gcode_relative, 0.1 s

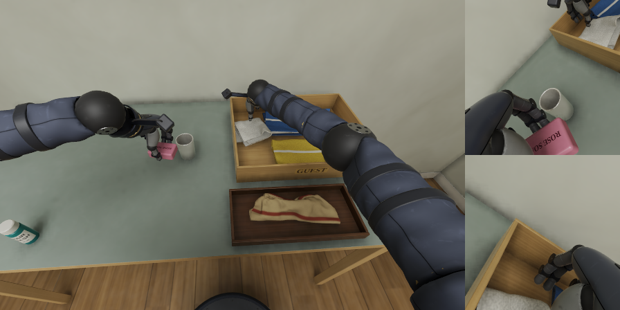R 798 -74 75, 15 -1 -99, 99 -6 15, 35, tips 15 21 124, 24 72 125, 6 71 125, -10 40 66, -21 39 59. L 508 193 174, 0 0 -100, -99 15 0, 40, tips 15 -17 124, 23 -72 125, 6 -72 125, -10 -43 56, -22 -41 51. Base. Head 0 49. Camera 129 0 577, 66 0 -75, 0 -100 0

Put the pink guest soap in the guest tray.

T1 G91 G1 X-3.2 Y-0.7 Z5.5 A-0.1 B0.2 C0.8 S36.3
T1 M100 (middle) 0.0 2.1 0.0
T2 G91 G1 X0.0 Y0.0 Z0.0 A0.0 B0.0 C0.0 S25.2
